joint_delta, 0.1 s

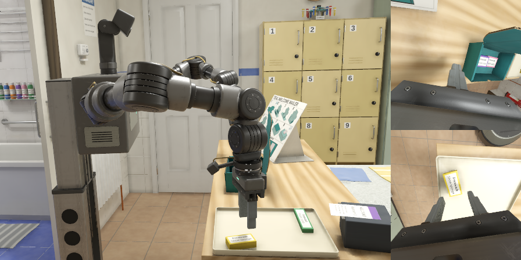R joints 119 63 -131 90 -75 12 106, 476 -552 75, 0 0 -100, -14 99 0, 55. L joints 107 27 -113 97 -48 13 -25, 587 109 118, 13 -40 -91, -19 -91 38, 0. Torso joints 754. Base. Camera 318 -1365 472, 4 98 -20, 100 -5 -3

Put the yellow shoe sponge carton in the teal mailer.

R495501500501505497500500 L500499500500500500500500 B500500500
